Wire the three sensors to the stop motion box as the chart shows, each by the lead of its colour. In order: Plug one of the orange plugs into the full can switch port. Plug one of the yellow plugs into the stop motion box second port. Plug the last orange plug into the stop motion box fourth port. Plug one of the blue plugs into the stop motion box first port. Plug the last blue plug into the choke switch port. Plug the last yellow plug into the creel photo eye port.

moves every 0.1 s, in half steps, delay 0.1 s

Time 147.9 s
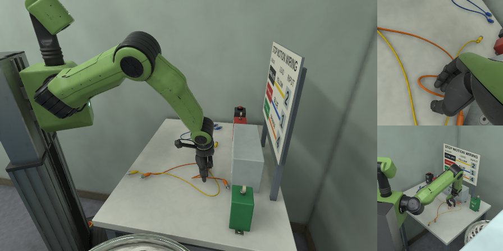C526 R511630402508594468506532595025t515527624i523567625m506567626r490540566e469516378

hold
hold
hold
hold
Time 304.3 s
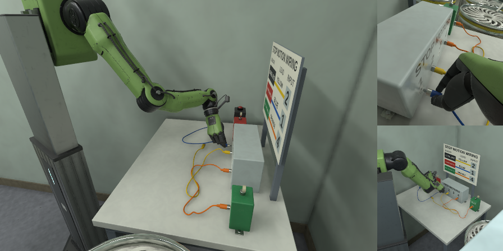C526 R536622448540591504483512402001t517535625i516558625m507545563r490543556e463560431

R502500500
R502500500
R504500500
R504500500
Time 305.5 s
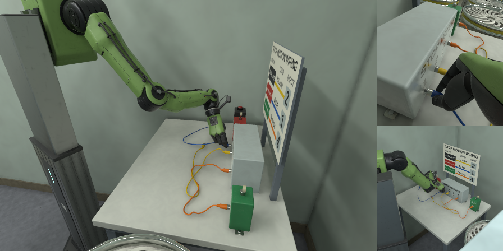C526 R537622448540592504484512402001t516536624i517558625m507545562r490543556e464559431

hold
Rt502519492i500478490
hold
hold
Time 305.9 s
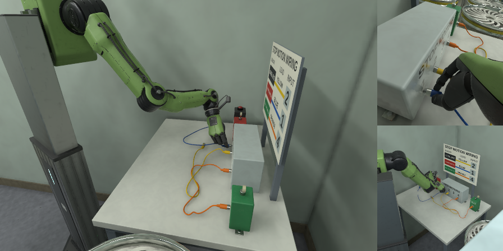C526 R537622448540591504484512402000t516536624i516558625m507545562r490543556e464559431

Rt504520492i503481492
Rt504513496i502488496
Rt503510497i502491497
hold
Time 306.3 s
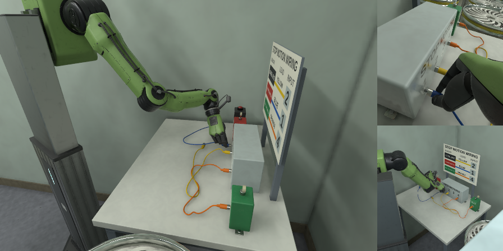C526 R537622448540591504484512402001t516536624i516558625m507545562r490543556e464559431

hold
hold
hold
hold
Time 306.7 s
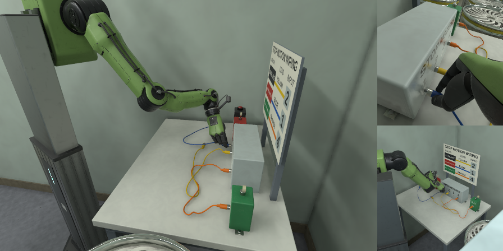C526 R537622448540591504484512402001t516535624i516558625m507545562r490543556e464559431

hold
hold
hold
hold
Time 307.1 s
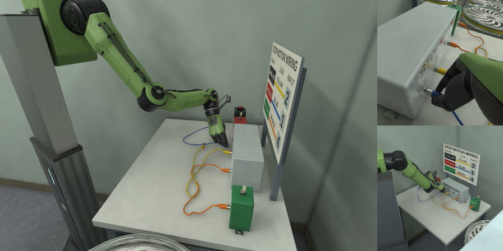C526 R537622448540591504484512402001t516535624i516558625m507545562r490543556e464559431

hold
hold
hold
hold
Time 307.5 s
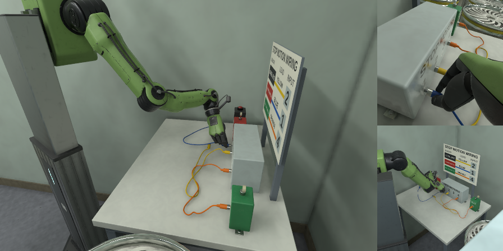C526 R537622448540591504484512402001t516535624i516558625m507545562r490543556e464559431

hold
hold
hold
hold
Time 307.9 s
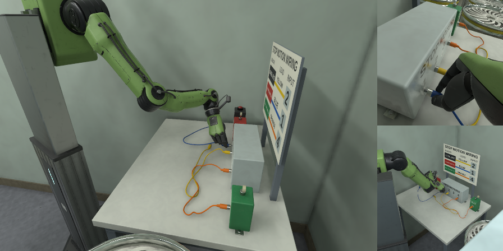C526 R537622448540591504484512402001t516535624i516558625m507545562r490543556e464559431

hold
hold
hold
hold
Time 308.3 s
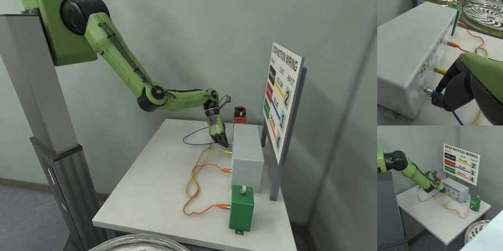C526 R537622448540591504484512402001t516535624i516558625m507545562r490543556e464559431

hold
hold
hold
hold
